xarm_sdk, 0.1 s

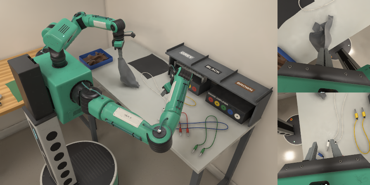R 488 -372 1001, 1 51 -86, 100 -5 -1, 40. L 476 34 1064, -1 -7 -100, -73 -68 5, 2. Base. Camera -333 -1076 1891, 51 58 -64, 75 -66 0
right.set_servo_cartesian([488.1, -372.3, 1001.2, -179.0, -30.7, 86.8])
right.set_gripper_position(308)
left.set_servo_cartesian([475.6, 33.7, 1064.1, 177.0, -2.4, -46.8])
left.set_gripper_position(13)
base.move(0.0, 0.0, 0.0)

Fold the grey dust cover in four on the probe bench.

right.set_servo_cartesian([487.9, -372.3, 1001.2, -179.1, -30.7, 86.8])
left.set_servo_cartesian([477.2, 28.5, 1099.7, 176.2, -3.4, -46.7])
left.set_gripper_position(4)
